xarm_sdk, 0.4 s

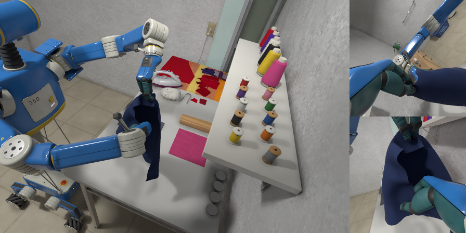R 618 -54 327, -65 36 -67, 58 81 -12, 0, tips 15 36 126, 20 50 125, 4 48 126. L 661 -14 480, 29 -11 -95, 1 99 -11, 0, tips 16 -37 126, 22 -51 126, 4 -49 125. Base. Camera 843 -543 917, -10 73 -68, 94 29 16
right.set_servo_cartesian([618.3, -53.7, 326.9, -169.5, -46.7, 136.9])
right.set_gripper_position(0)
right.move_thumb(14.9, 36.2, 125.5)
right.move_index(19.5, 50.0, 125.5)
right.move_middle(4.2, 47.8, 126.3)
left.set_servo_cartesian([661.3, -13.6, 480.1, -173.6, 16.9, -178.8])
left.set_gripper_position(0)
left.move_thumb(15.9, -36.7, 125.9)
left.move_index(21.6, -50.8, 125.7)
left.move_middle(4.2, -49.2, 125.3)
base.move(0.0, 0.0, 0.0)

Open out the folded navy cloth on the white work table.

right.set_servo_cartesian([609.8, -70.7, 335.3, -172.2, -32.2, 130.2])
right.move_thumb(16.4, 57.4, 117.7)
right.move_index(19.4, 37.4, 120.7)
right.move_middle(5.0, 40.7, 122.9)
left.set_servo_cartesian([650.7, 20.4, 455.1, -172.3, 7.5, -164.5])
left.move_thumb(17.2, -58.9, 117.9)
left.move_index(19.9, -37.8, 120.5)
left.move_middle(4.5, -44.1, 122.5)
base.move(0.0, 0.1, 0.0)
